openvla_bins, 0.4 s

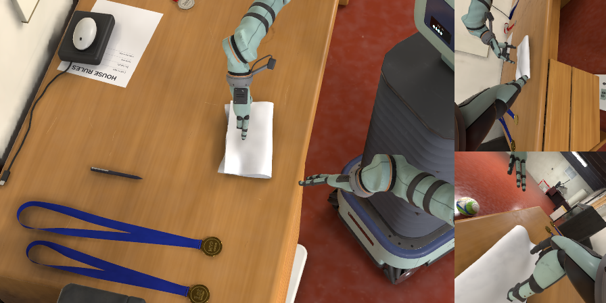R 45 -75 1695, 7 49 87, -10 87 -48, 49, tips 13 -3 105, 12 81 105, 6 37 62. L 242 125 1540, -17 77 62, 74 51 -43, 24, tips 47 -87 63, 23 -120 81, 4 -127 89. Camera 2253, -6 -49 -87

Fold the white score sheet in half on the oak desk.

129 155 148 128 128 128 155 128 128 128 128 128 128 128 128 128 128 128 128 129 128 129 76 128 128 128 128 128 128 128 128 128
